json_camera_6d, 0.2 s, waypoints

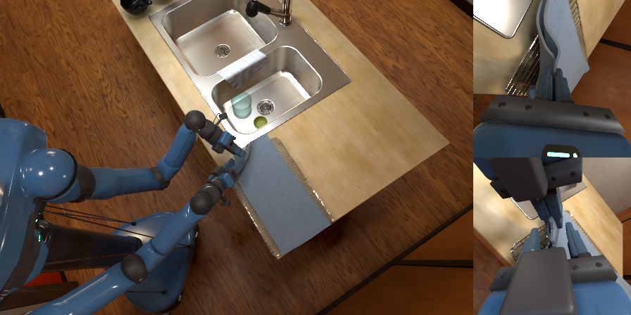R 1 17 1118, 53 -62 58, 69 -9 -72, 50. L 16 -13 1127, 71 50 49, 56 2 -83, 8. Camera 2061, -8 -33 -94
{"right": {"position": [0.001, 0.017, 1.118], "rotation": [-0.493, -0.783, -0.378, 0.690, -0.087, -0.719], "gripper": 0.050}, "left": {"position": [0.016, -0.013, 1.127], "rotation": [0.427, -0.864, 0.267, 0.558, 0.019, -0.830], "gripper": 0.008}}

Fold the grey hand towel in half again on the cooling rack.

{"right": {"position": [0.002, 0.017, 1.119], "rotation": [-0.493, -0.784, -0.377, 0.689, -0.088, -0.719], "gripper": 0.010}, "left": {"position": [0.016, -0.013, 1.127], "rotation": [0.426, -0.864, 0.268, 0.559, 0.019, -0.829], "gripper": 0.000}}
